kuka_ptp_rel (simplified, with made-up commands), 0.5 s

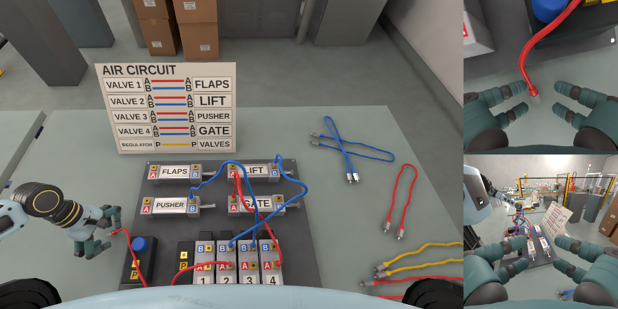R joints -30 64 52 85 148 -105 14, 341 -434 1215, 23 96 -18, 97 -24 0, 33, tips 19 -25 110, 19 25 109, -19 25 109, -19 -25 109. L joints -41 71 4 116 79 -65 4, 258 335 843, -13 -30 -95, -97 23 6, 33, tips 19 25 110, 19 -25 110, -19 -25 110, -19 25 110. Torso joints 792. Base. Head 0 57. Camera 121 -1 1479, 54 0 -84, 0 -100 0

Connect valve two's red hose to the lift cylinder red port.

R: GRIP(33.3)
L: PTP_REL {A1 22.10, A2 -8.98, A3 -14.08, A4 -17.23, A5 12.91, A6 -17.35, A7 -9.17}
L: GRIP(27.3)
L: SET_thumb({thumb_x 0.0, thumb_y -0.9, thumb_z -0.1})
L: SET_index({index_x 0.0, index_y 1.9, index_z -0.2})
L: SET_middle({middle_x 0.0, middle_y 1.4, middle_z -0.2})
L: SET_ring({ring_x 0.0, ring_y -0.1, ring_z -0.1})
